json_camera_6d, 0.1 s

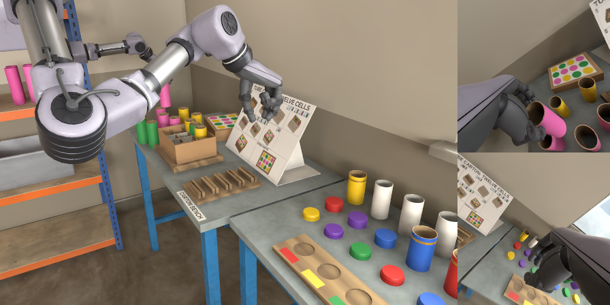R 71 -86 791, 4 91 41, 89 -22 40, 21, tips 15 29 124, 22 65 125, 5 65 125, -11 40 66, -27 37 60. L -311 -333 1630, 4 91 41, -78 28 -56, 44, tips 14 -17 124, 23 -76 125, 5 -76 125, -12 -42 56, -28 -40 51. Base. Camera 1374, -4 -92 -40
{"right": {"position": [0.071, -0.086, 0.791], "rotation": [-0.451, -0.348, 0.821, 0.891, -0.216, 0.398], "gripper": 0.021, "thumb": [0.015, 0.029, 0.124], "index": [0.022, 0.065, 0.125], "middle": [0.005, 0.065, 0.125], "ring": [-0.011, 0.040, 0.066], "little": [-0.027, 0.037, 0.060]}, "left": {"position": [-0.311, -0.333, 1.630], "rotation": [0.623, 0.298, -0.723, -0.782, 0.278, -0.558], "gripper": 0.044, "thumb": [0.014, -0.017, 0.124], "index": [0.023, -0.076, 0.125], "middle": [0.005, -0.076, 0.125], "ring": [-0.012, -0.042, 0.056], "little": [-0.028, -0.040, 0.051]}, "base": [0.000, 0.000, 0.000]}

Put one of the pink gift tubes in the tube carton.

{"right": {"position": [0.071, -0.086, 0.791], "rotation": [-0.452, -0.349, 0.821, 0.891, -0.217, 0.398], "gripper": 0.021, "thumb": [0.015, 0.029, 0.124], "index": [0.022, 0.065, 0.125], "middle": [0.005, 0.065, 0.125], "ring": [-0.011, 0.040, 0.066], "little": [-0.027, 0.038, 0.059]}, "left": {"position": [-0.280, -0.315, 1.584], "rotation": [0.493, 0.332, -0.804, -0.870, 0.227, -0.439], "gripper": 0.029, "thumb": [0.015, -0.029, 0.122], "index": [0.023, -0.071, 0.124], "middle": [0.005, -0.069, 0.123], "ring": [-0.012, -0.042, 0.056], "little": [-0.027, -0.039, 0.052]}, "base": [0.000, 0.000, 0.000]}
